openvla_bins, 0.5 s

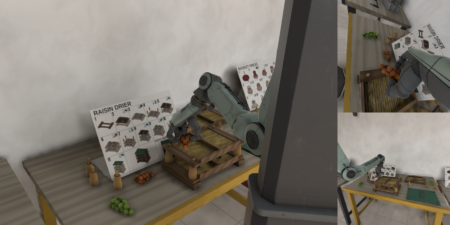R 68 120 1256, 15 91 40, -99 12 10, 23, tips 22 27 129, 23 84 130, 8 54 76, -13 51 68. Base. Camera 782, 1 -91 -41

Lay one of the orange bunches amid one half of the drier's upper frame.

141 117 141 126 64 94 17 128 128 128 128 128 128 128 128 128 128 128 128 128 128 128
